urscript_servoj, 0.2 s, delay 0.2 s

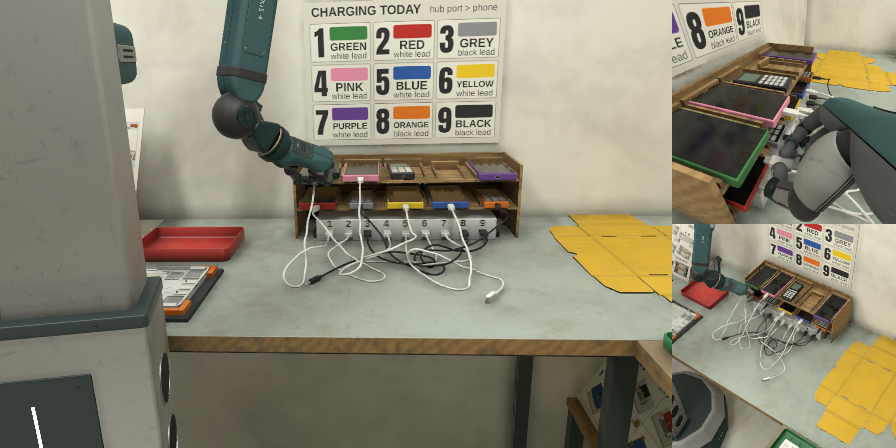R joints 62 65 129 -66 55, 306 -379 942, 63 -13 -77, -22 -98 -1, 2, tips 18 34 107, 19 56 108, 7 45 63. Torso joints 854. Base. Camera -742 -262 1178, 95 -14 -29, -15 -99 -3
servoj([1.0743, 1.1344, 2.2578, -1.1528, 0.9615])
rq_move(251)
set_thumb([0.018, 0.034, 0.107])
set_index([0.019, 0.056, 0.108])
set_middle([0.007, 0.045, 0.063])
set_torso([0.854])
set_base([0.000, 0.000, 0.0000])

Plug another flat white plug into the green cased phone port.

servoj([1.0667, 1.1350, 2.2453, -1.1399, 0.9630])
rq_move(255)
set_thumb([0.020, 0.054, 0.094])
set_index([0.022, 0.038, 0.095])
set_base([0.000, 0.000, 0.0007])
